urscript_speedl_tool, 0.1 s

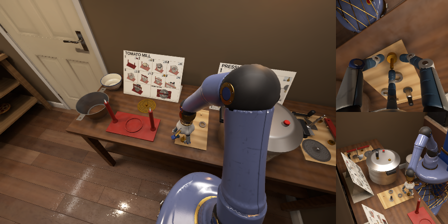R 87 688 380, 0 100 0, -30 0 95, 41, tips 0 -28 147, 25 14 146, -25 14 146. Base. Camera 734, 0 78 63, 100 0 0

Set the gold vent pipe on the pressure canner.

speedl(in_tool([0.004, -0.001, 0.050, 0.00, 0.00, 0.00]), a=5)
rq_move(181)
set_thumb([0.000, 0.000, 0.000])
set_index([0.000, 0.000, 0.000])
set_middle([0.000, 0.000, 0.000])
set_base([0.000, 0.000, 0.00])
